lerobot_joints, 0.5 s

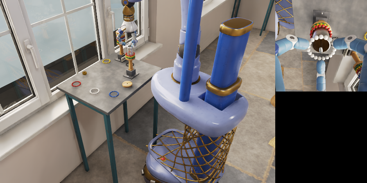R joints 44 9 70 117 -9 60 39, 391 124 1009, 0 0 -100, 99 -16 0, 48, tips 0 -32 135, 28 16 135, -28 15 134. Torso joints 499. Base. Camera -609 891 1609, 62 -51 -60, -64 -76 -2
{"j1.pos": 44.1, "j2.pos": 8.6, "j3.pos": 69.5, "j4.pos": 117.0, "j5.pos": -9.2, "j6.pos": 60.3, "j7.pos": 39.2, "grip.pos": 34, "thumb_x.pos": 0.0, "thumb_y.pos": -32.1, "thumb_z.pos": 134.8, "index_x.pos": 28.0, "index_y.pos": 15.8, "index_z.pos": 134.9, "middle_x.pos": -27.5, "middle_y.pos": 15.3, "middle_z.pos": 134.2, "t1.pos": 498.7, "forward.pos": 0.0, "left.pos": 0.0, "turn_left.pos": 0.0}

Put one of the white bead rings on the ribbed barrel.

{"j1.pos": 43.5, "j2.pos": 10.0, "j3.pos": 69.6, "j4.pos": 118.1, "j5.pos": -10.9, "j6.pos": 58.8, "j7.pos": 41.0, "grip.pos": 23, "thumb_x.pos": 0.0, "thumb_y.pos": -29.7, "thumb_z.pos": 134.3, "index_x.pos": 24.5, "index_y.pos": 14.0, "index_z.pos": 133.7, "middle_x.pos": -24.0, "middle_y.pos": 13.8, "middle_z.pos": 132.6, "t1.pos": 498.5, "forward.pos": 0.0, "left.pos": 0.1, "turn_left.pos": 0.0}
